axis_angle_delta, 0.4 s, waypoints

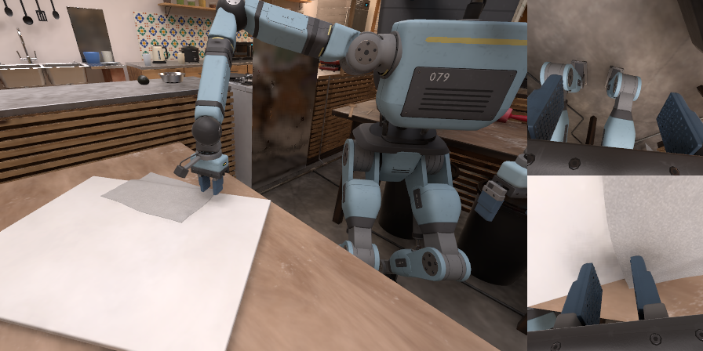R 327 -721 852, 0 0 -100, -33 -94 0, 32. L 508 -51 947, 0 0 -100, 0 -100 0, 94. Camera 950 -541 1244, -88 -4 -48, -6 100 3

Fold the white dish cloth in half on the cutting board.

right position: 1.1 -1.1 -1.6; rotation: -0.17 0.98 -0.06 0.5
left position: 0.0 0.0 0.0
